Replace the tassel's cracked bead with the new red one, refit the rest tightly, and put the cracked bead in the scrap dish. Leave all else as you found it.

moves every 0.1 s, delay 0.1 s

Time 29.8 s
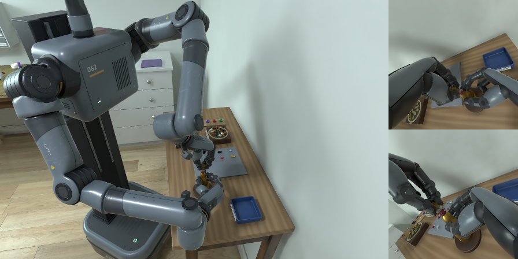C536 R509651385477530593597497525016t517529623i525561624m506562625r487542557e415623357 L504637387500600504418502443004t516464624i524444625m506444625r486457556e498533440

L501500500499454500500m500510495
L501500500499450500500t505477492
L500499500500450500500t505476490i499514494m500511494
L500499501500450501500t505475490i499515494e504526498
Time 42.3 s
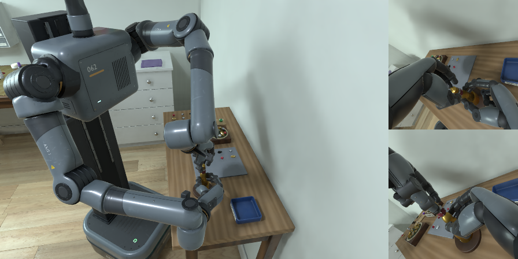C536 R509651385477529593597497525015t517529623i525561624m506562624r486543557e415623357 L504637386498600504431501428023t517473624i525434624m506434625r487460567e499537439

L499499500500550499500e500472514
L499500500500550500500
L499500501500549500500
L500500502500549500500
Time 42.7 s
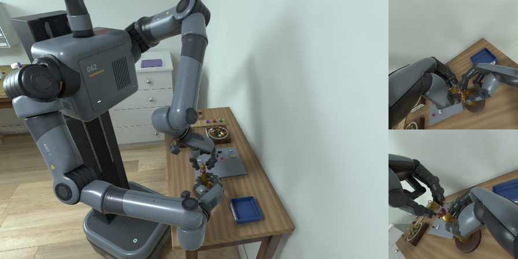C536 R509651385477529593597497525015t517529623i525561624m506562624r486543557e415623357 L505637388502600504400502496023t517473624i525434624m506434625r487460567e500526447

L500499501500550500500e507482528
L500500501500546500500
L500500501500528500500
hold
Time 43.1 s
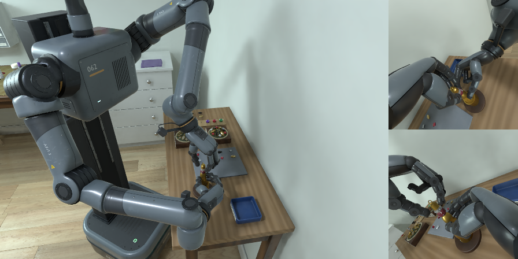C536 R509651385477529593597497525015t517529623i525561624m506562624r486543557e415623357 L507637389504600502417502556023t517473624i525434624m506434625r487460567e503520457

Rt502530488
hold
Lt500497500i500502500m500503500
L500499500500498501500t500495500i500504500m500506500
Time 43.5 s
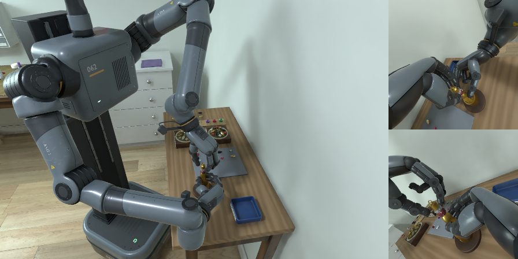C536 R509651385477529593597497525015t517529623i525561624m506562624r486543557e415623357 L507637389504600502417502556022t517472624i525434624m506434625r487460567e503520457

L500499500500496501500
Lt500495500i500504500m500506500
Lt500496500i500504500m500506500
Lt500496500i500504500m500506500
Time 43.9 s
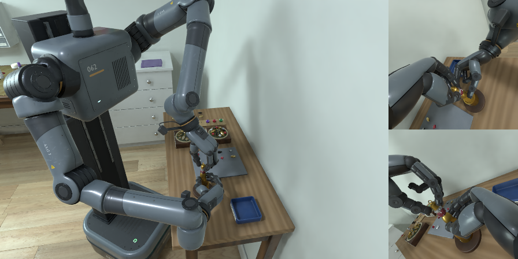C536 R509651385477529593597497525015t517529623i525561624m506562624r486543557e415623357 L507636389503600502415501553010t517467624i525439624m506441625r487460567e503520457

Lt500501500i500504500m500501499
Li500504500
L500500500500496500500t500498499i500501500m500502499
L500500499500479500500t501490498i500502499m500506499r500500499
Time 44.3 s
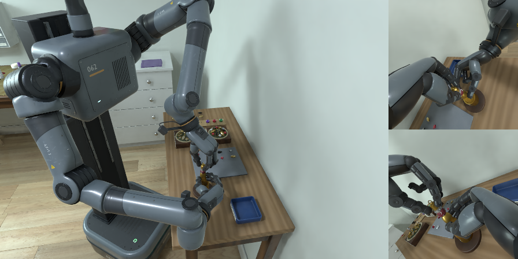C536 R509651385477529593597497525015t517529623i525561624m506562624r486543557e415623357 L507636389503600502414501551009t517468624i525442625m506442625r487460567e503521457

L500500499500460500500t501485496i500504498m500508497r500500497
L500500499500452499500t501484496i500505498m500508497
L501500499500450499500t501484495i499507498m500508496r500500497e491517472
L501500499500450500500t501483494i499508497m500509496r500500497
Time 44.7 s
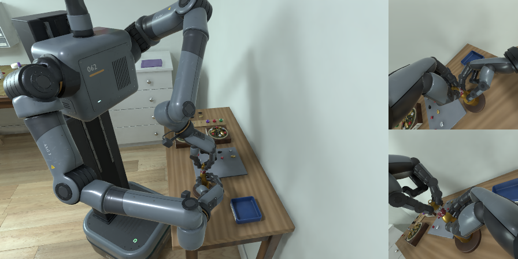C536 R509651385477529593597497525015t517529623i525561624m506562624r486543557e415623357 L505636388501600503401502487005t517465624i525442624m506444625r487460564e500527446

L501500500500450500500t502482493r500500497
L501500500501449500500r500500497
L501500500500449500500r500500497
L501500500500450500500
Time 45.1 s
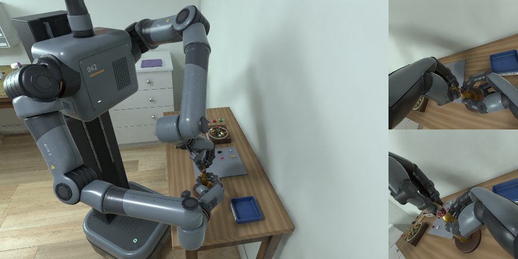C536 R509651385477529593597497525015t517529623i525561624m506562624r486543557e415623357 L504637385499600503438502422004t517464623i524442624m506444625r487460560e499538438

L501500500500451500500r500499497
L501499500500450500500
L501499501500450500500
L501500501499451500500t501484494m500510495r500499499
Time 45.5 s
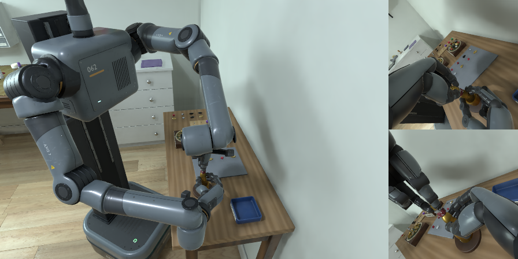C536 R509651385477529593597497525015t517529623i525561624m506562624r486543557e415623357 L505636383497600502509502400004t518464623i525442624m506444625r487459557e500550437

L501499501499451500500e510516511
L500499501500450500500
L500500501500450500500
L500500501499450500500
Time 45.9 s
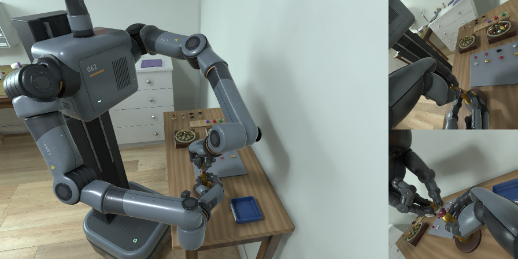C536 R509651385477529593597497525015t517529623i525561624m506562624r486543557e415623357 L508637382497600499575502434004t517464623i524442624m506445625r487458557e506557444

L501499501499450500500
L500499501499450500500e520494542
L500500501499450500500
L499500501499450500500
